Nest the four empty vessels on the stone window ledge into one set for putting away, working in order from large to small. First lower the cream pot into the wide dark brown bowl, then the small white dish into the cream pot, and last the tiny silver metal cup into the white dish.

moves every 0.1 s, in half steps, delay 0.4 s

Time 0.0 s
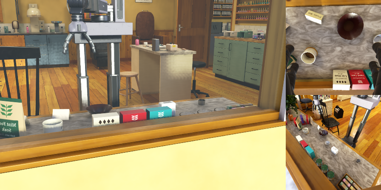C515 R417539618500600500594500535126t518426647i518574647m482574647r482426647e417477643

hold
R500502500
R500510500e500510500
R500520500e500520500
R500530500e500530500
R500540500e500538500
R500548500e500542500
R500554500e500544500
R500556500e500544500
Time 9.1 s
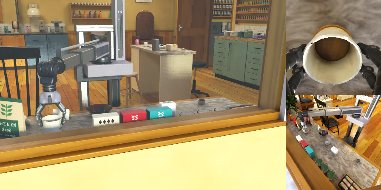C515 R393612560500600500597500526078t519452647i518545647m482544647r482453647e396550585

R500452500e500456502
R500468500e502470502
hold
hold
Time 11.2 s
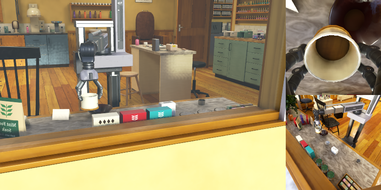C515 R433598616499600500590501543078t519451646i518545647m482545647r482452647e432536641

R502500500502500500500
R500500500
hold
hold
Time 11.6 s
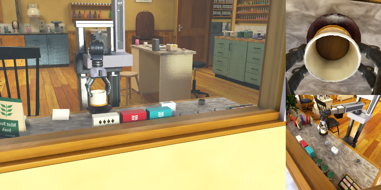C515 R438598628500600499589500546078t519451646i518545647m482545647r482452647e436536653

hold
R502500498
R502500496
R504500496
hold
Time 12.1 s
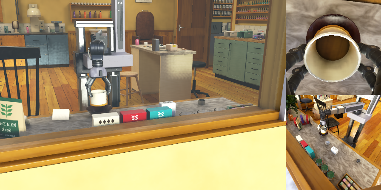C515 R438598628500600500589500546078t519451646i518545647m482545647r482452647e436536653

hold
hold
R500504500
R500516500e498518500
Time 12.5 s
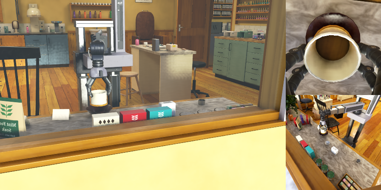C515 R439598627500600500589500546078t519451646i518545647m482545647r482452647e436536652

R500532500e498532500
R500546500e498542500
R500554500t499518499i501472495m501472495r501530496e500544500
R500552500i501472495m501472495r501530496e500544500
R500544500i501471495m501472495r501530496e500544500
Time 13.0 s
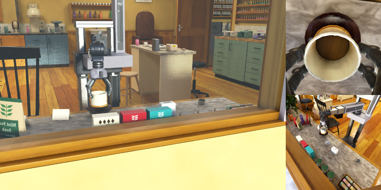C515 R439601627500600500589500546078t519451646i518545647m482544647r482452647e436540652

R500528500i501471495m501472495r501530496e500530500
Ri501471495m501472495r501530496e500512502
hold
hold
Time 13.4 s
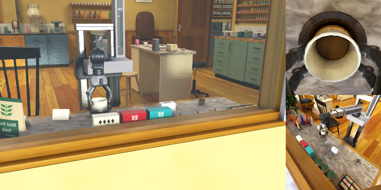C515 R439611627500600500589500546078t519451647i518545647m482545647r482452647e436550652

hold
R500500500
hold
hold
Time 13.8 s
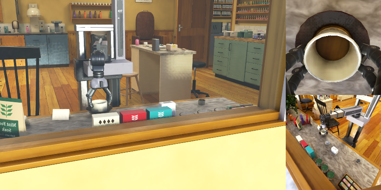C515 R439613627500600500589500546078t519451647i518545647m482544647r482452647e436551652

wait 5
Rt500517499i500473496m500473496r500528496
Rt500508500i500487499m500487499r500514499
Rt500499500i500500501m500500501r500500501
Ri500501500m500501500r500499500
Rt500499500i500501500m500501500r500499500
Rt500498500i500502500m500502500r500499500
Rt500497500i500503500m500503500r500497500
Rt500492500i500510500m500511500r500491500
Rt500492500i500512500m500512500r500490500
Ri500509500r500493500
hold
hold
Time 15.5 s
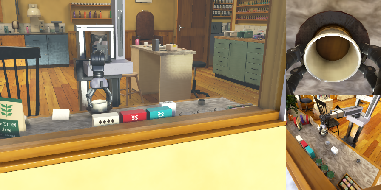C515 R439613627500600500589500546090t519445647i518551647m482551647r482447647e436551652

hold
hold
hold
hold
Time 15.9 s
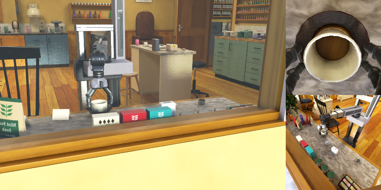C515 R439613627500600500589500546104t519440647i518560647m482560647r482440647e436551652

R500498500
R500488500e500488500
R500472500e500472500
R500456500e500460500
R500450500e500454500
R500454500e500456500
R500466500e500466500
hold
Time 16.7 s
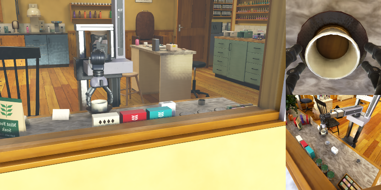C515 R439609627500600500589500546104t519440647i518560647m482560647r482440647e436546652

hold
hold
R504500498
R518500497500498500500
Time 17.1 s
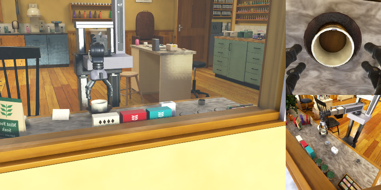C515 R439600627500600500589500546104t519440647i518560647m482560647r482440647e436539652

R540500492500492500500
R567500487500488500500
R589500485500486500500
R605500486500484500500
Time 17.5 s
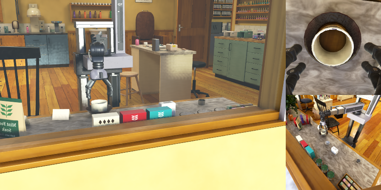C515 R440600627500600500588500547104t519440647i518560647m482560647r482440647e438539651

R616500490500480500500
R620500495500480498500
R618500499500482498500
R600500502500484498500
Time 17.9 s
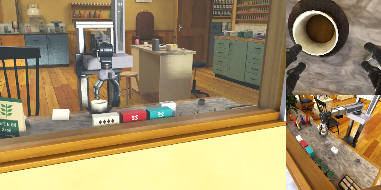C515 R456600624499600500584500555104t519440647i518560647m482560647r482440647e454539648

R582500503500486498500
R556500504500492500500
R530500503500496500500
hold
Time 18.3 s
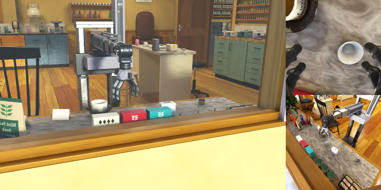C515 R481600624500600500575500566104t519440647i518560647m482560647r482440647e475539647

hold
hold
hold
R500504500
